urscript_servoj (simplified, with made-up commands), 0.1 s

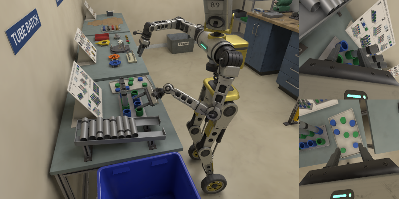R joints 96 77 -90 110 81 -73 30, 473 -362 1067, 42 3 -91, 7 -100 0, 56. L joints 10 11 -31 109 -21 -54 79, 537 100 937, 92 -6 -40, 22 -76 61, 53. Torso joints 466. Base. Camera 576 1165 1665, -9 -83 -55, -99 13 -4
right: servoj([1.6825, 1.3473, -1.5745, 1.9204, 1.4184, -1.2820, 0.5318])
right: rq_move(125)
left: servoj([0.1779, 0.1834, -0.5391, 1.8962, -0.3640, -0.9500, 1.3744])
left: rq_move(133)
set_torso([0.466])
set_base([0.000, 0.000, 0.0000])

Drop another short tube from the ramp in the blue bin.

right: servoj([1.6827, 1.3472, -1.5744, 1.9210, 1.4179, -1.2829, 0.5325])
left: servoj([0.1130, 0.1921, -0.3707, 1.9799, -0.2557, -0.9567, 1.4788])
set_base([0.000, 0.000, -0.0002])
